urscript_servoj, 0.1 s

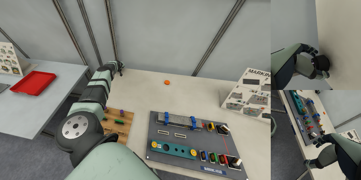R joints 149 36 -66 97 -69 -42 -80, 322 -484 183, 0 0 -100, 57 82 0, 51, tips 12 8 104, 20 71 105, 5 71 105, -8 34 56. L joints 85 41 7 29 -1 -8 -55, 596 661 26, 1 57 -82, -100 0 -1, 62, tips 13 -2 104, 20 -76 105, 5 -76 105, -8 -34 55. Torso joints 777. Base. Head 40 52. Camera 112 49 654, 47 40 -79, 64 -76 0
servoj([2.5966, 0.6266, -1.1582, 1.6879, -1.2024, -0.7300, -1.4021]) # right
rq_move(95) # right
set_thumb([0.012, 0.008, 0.104]) # right
set_index([0.020, 0.071, 0.105]) # right
set_middle([0.005, 0.071, 0.105]) # right
set_ring([-0.008, 0.034, 0.056]) # right
servoj([1.4911, 0.7184, 0.1211, 0.5116, -0.0176, -0.1389, -0.9543]) # left
rq_move(60) # left
set_thumb([0.013, -0.002, 0.104]) # left
set_index([0.020, -0.076, 0.105]) # left
set_middle([0.005, -0.076, 0.105]) # left
set_ring([-0.008, -0.034, 0.055]) # left
set_torso([0.777])
set_base([0.000, 0.000, 0.0000])
set_head([0.7003, 0.9007])

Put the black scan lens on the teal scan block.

rq_move(93) # right
set_thumb([0.012, 0.007, 0.105]) # right
rq_move(95) # left
set_thumb([0.013, -0.008, 0.104]) # left
set_index([0.020, -0.070, 0.105]) # left
set_middle([0.005, -0.071, 0.105]) # left
set_base([0.000, 0.000, 0.0003])
